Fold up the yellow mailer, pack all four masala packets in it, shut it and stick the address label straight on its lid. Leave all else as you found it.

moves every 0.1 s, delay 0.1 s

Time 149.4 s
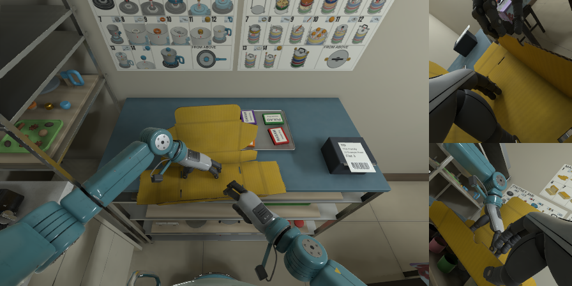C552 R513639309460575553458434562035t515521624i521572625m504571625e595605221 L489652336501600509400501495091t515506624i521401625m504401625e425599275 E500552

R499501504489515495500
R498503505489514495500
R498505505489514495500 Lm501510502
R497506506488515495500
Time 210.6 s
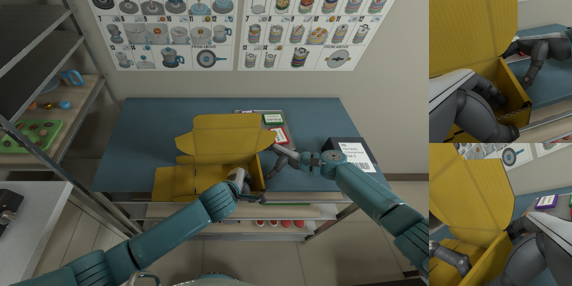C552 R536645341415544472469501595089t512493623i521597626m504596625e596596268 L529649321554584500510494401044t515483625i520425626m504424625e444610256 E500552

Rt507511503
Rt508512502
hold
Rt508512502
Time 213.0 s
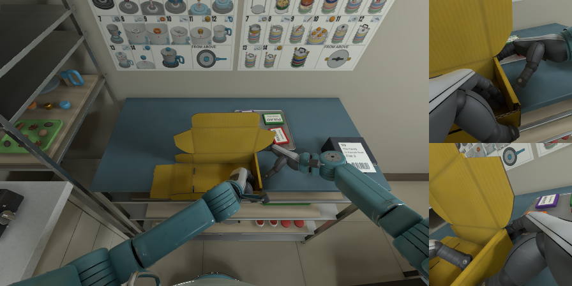C552 R535646341415544472469501595084t516497625i521596625m504597625e595596268 L531649321553585500510493401044t515483625i520424625m504424625e445610257 E500552

Rt507512501 L506499498i503503500
hold
Rt506511501
hold
L506500498
R495501500i501499500 L506502498i503502500
Rt506512502 L506503498
R495502501 L506505497
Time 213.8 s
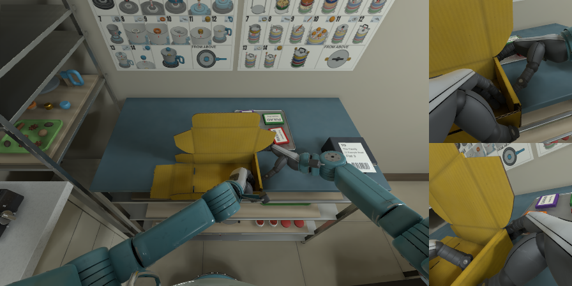C552 R536646341415544472469501595084t516497624i521596625m504597625e596596268 L531649321553584500510494401044t515483625i521425625m504424625e445610258 E500552

L506505497i503501500
hold
R496501500 L505503497
R497500500i499500500 L503502497
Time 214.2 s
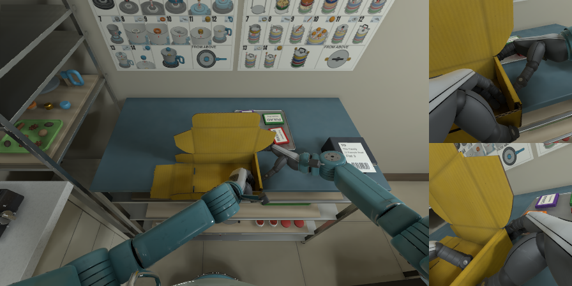C552 R536646341415544472469501595085t516497625i522596625m504597625e595596268 L531650321554584501510494401043t515483625i521426625m504424625e445610257 E500552

R499499500t504511501 L500499497i502500501
R500499501 L497496497
R500499501t503510501 L497495498m499500501
Rt502507501
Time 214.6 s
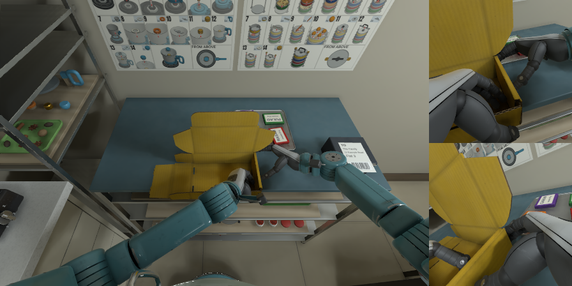C552 R536646341414544472470501595080t518502625i521597625m504597625e595596268 L530649320554584499509494401045t515483625i523424626m504424625e444610257 E500552

Rt500504500 L500498500i500502500
Rt500502500
Rt499501500
R503499502501499499500t499500500 L500493499t500495500i499507500m501506500
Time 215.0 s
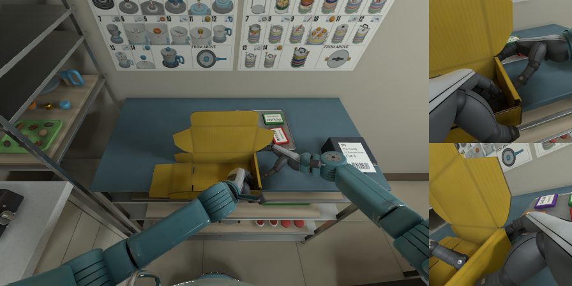C552 R536645341414544473470501595079t518503625i521597625m504597625e596597267 L529648320554584499508493401044t515483625i523425626m504424626e443610257 E500552

R509498505503498498500t498499500 L499482495
R514497508504497498500t498498500 L498471495t500495500i499506500m500506500
R516497508504496497500t498495499 L499463500500500501500t500495500m500505500e501496510
R516496501505494496500t499495499 L503467508500499506500t500496500e511493518
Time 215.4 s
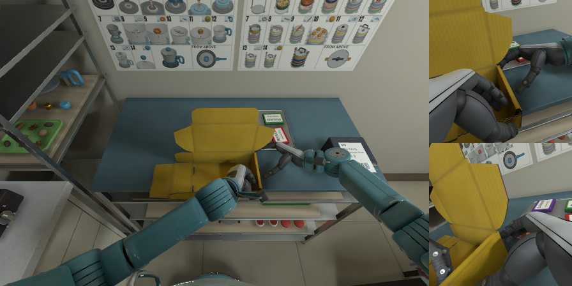C552 R540645343416547472467497594080t516501625i521596625m504597625e596595270 L529639319554584499508493401033t515478625i522432626m504430626e442610257 E500552

R518495490507492494500 L508483515500497512500t500497499i499503499m500502499e522489525
R519493483508491493500 L510495520501496516500t500498500i500500499e527484531
R517492481509490493500 L510498522501496517500e527478534
R513491484509490493500 L508500520501496515500i500499500e524477531
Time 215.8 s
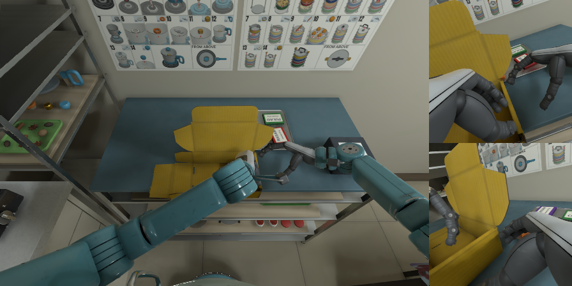C552 R548643339425557468456491589084t515497624i521596625m504597625e601592269 L531633325539592502513496401027t516474624i521434625m504433625e450605267 E500552

R509490488509490493500 L506504516501497512500e519479525
R507490490508490493500 L504506510501498508500e512486516
R507490490509490493500 L502503505500499504500
R505492492507492495500 L500501501500500501500
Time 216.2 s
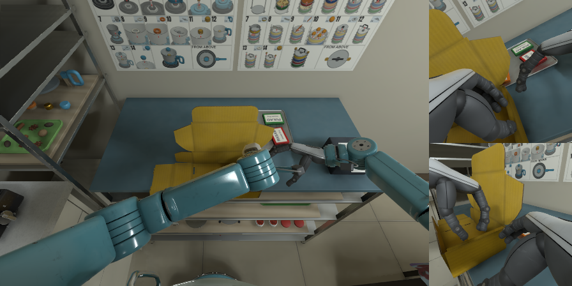C552 R552639333436569466442485580084t515497624i521596625m504597625e607589265 L533635331524597504518500402027t516474625i521433625m504433625e458597278 E500552

hold
hold
hold
R501497500504495496500t500503500i500498500m500499500 L500503500
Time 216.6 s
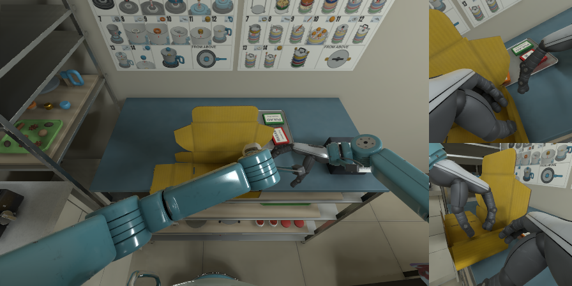C552 R553638332440573466437484576084t515497624i521596625m504597625e610587264 L533635331523597504518500402027t516474625i521433625m504433625e458597278 E500552

R502493499509490493500t500512501i500493501m500496500 L500506499e498498504
R502492499511488491500t500504500i500498500m500498500 L500507499e497497506
R502492499511488491500t500499500 L500508499e497497505
R502492499511488492500 L500511499e497498503
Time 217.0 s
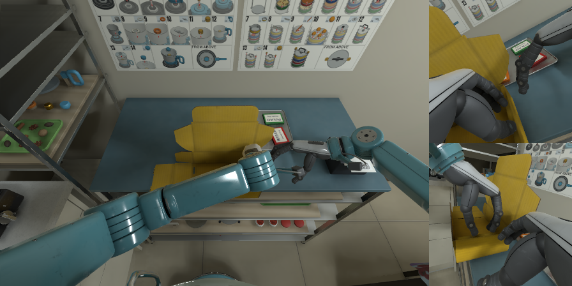C552 R554635331453582469426482564074t516504625i521592626m504594625e611585266 L533635331524597504518500402026t515474624i521433625m504433625e458596280 E500552

R502492499511488492500 L499513499t499500500e497499502
R499492500511488491500
R496492501511488491500t500499500 L498510500t498501500
R494492502510488491500 L498498500500500501500t498502501e496494508
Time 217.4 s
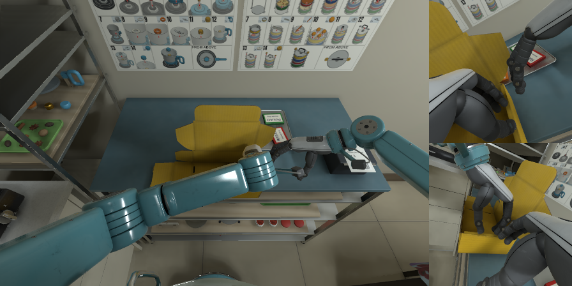C552 R555632331469592477413483547079t515500625i521594625m504594625e613582268 L534636331524597504517499401025t516472624i521433625m504433625e457595282 E500552

R493492501510488492500 L495486498e489490515
R492490501511488492500 L479481489501501496500e469501505
R489491500511488491500 L461487477501503492500e446514491
R476493502511488491500 L451492472501503491500e435515483
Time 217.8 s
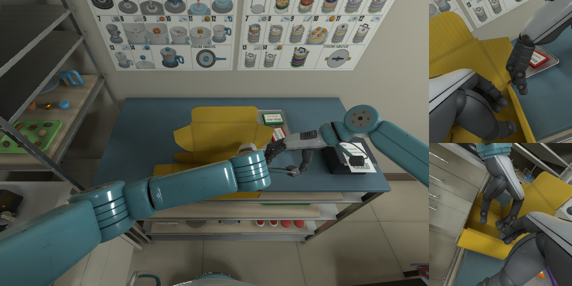C552 R552629331484598488405488528080t515499625i521594625m504594625e613579270 L527631327527596504516499401027t515474625i521433625m504433625e450593284 E500552

R462497504511488492500 L450496472501503490500t501499499e434511479
R455500505511488492500 L451502473501503490500e432506473
R453501504510489492500 L450508472501504489500e431500466
R450503504507493495500 L450510471501504489500e431493461
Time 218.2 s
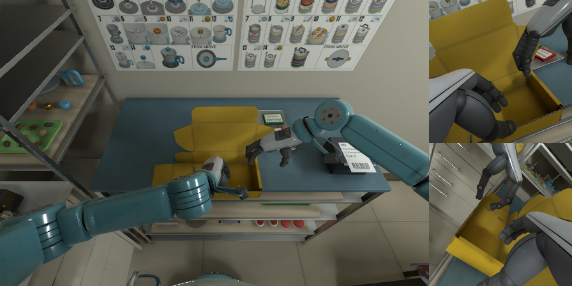C552 R537628334498600502400498509080t515499625i521594625m504594625e607580276 L507630316541591504511499401026t515473624i521433625m504433625e423598275 E500552

R451509505503497498500 L450512472501504489500e434485458
R459518504501499499500 L453516475501503489500e440478458
R469527503 L454521479501503489500
R483539501 L456528485501503490500
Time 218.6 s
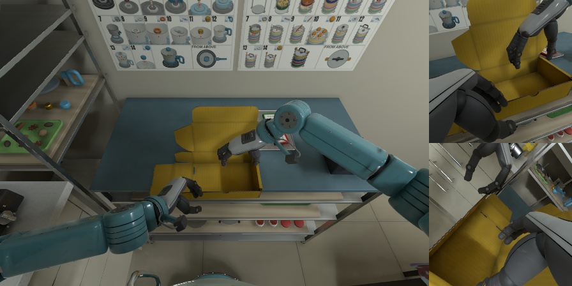C552 R518634335502600506400501504080t515499625i521594625m504594625e594584285 L487636304556583504506500400026t515473624i521433625m504433625e395593258 E500552

R495546501 L460531491501503491500
R500538500 L475521495500502495500
R501524500 L491508498
R501515500 L500501500
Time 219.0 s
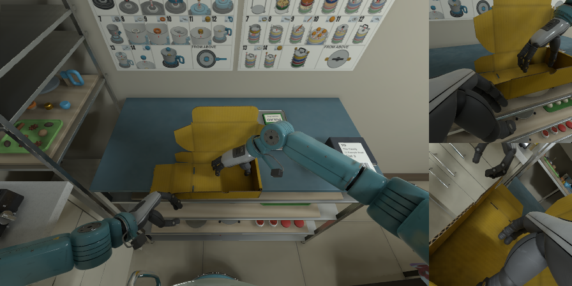C552 R515650336502600506400501504080t515499625i521594625m504594625e586589283 L474645301564577502503500400026t515473624i521433625m504433625e383584245 E500552

R500512499
R500510499i500501500
Ri500502500
hold
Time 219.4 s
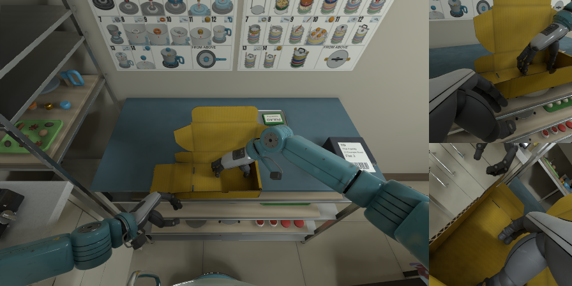C552 R515652336499600507400499505080t515498624i521592625m504594625e585591283 L474646301564577502503500400026t515473624i521433625m504433625e382584245 E500552

Rt500501500i500504500
hold
Ri500505500
hold
Rt500502500i500505499 L500500502
Ri500506499
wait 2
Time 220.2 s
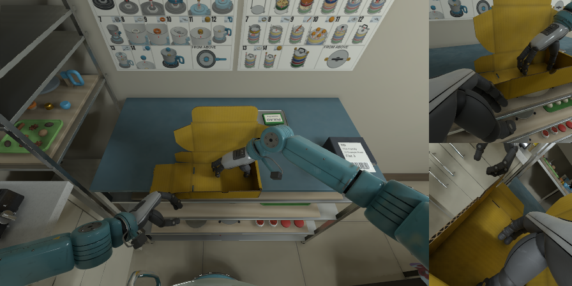C552 R515652336499600507400499504079t515499624i521593626m504594625e585591283 L474646301564577502503500400026t515473624i521433625m504433625e382585246 E500552

Ri500506499 L499500509
Rt499502500 L498500518500501499500
Ri501507499 L498501522500501498500
L498501522500500497500
